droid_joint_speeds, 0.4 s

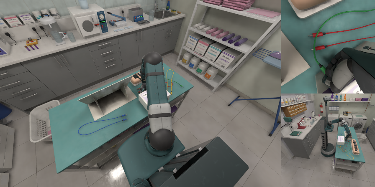R joints 25 56 86 60 48, 481 -160 38, -42 69 -58, -1 -65 -76, 0, tips 17 40 105, 19 53 105, 6 43 68. Torso joints 668. Base. Head -31 53. Camera 4 135 812, 52 -31 -80, -51 -86 0

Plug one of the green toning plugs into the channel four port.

[-0.03, -0.13, 0.19, -0.32, 0.17, 0.86, 0.000, -0.016, 0.001, -0.001, 0.013, 0.000, 0.000, 0.000, 0.005, 0.000, 0.000, 0.000, 0.000, 0.00, 0.00]
